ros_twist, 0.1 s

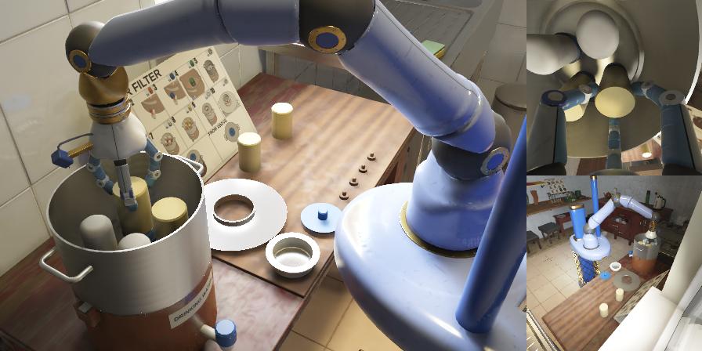R 461 355 265, 0 -2 -100, 84 -55 1, 52, tips 0 -33 146, 30 17 147, -29 17 146. Base. Camera -148 672 805, 54 -57 -62, -73 -68 -1

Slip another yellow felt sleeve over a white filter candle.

twist: {linear: {x: 0.000, y: -0.003, z: -0.022}, angular: {x: 0.00, y: 0.00, z: 0.00}}
gripper: {position: 0.037}
thumb: {thumb_x: 0.000, thumb_y: 0.000, thumb_z: 0.000}
index: {index_x: 0.000, index_y: 0.000, index_z: 0.000}
middle: {middle_x: 0.000, middle_y: 0.000, middle_z: 0.000}
cmd_vel: {linear: {x: 0.000, y: 0.000}, angular: {z: 0.00}}
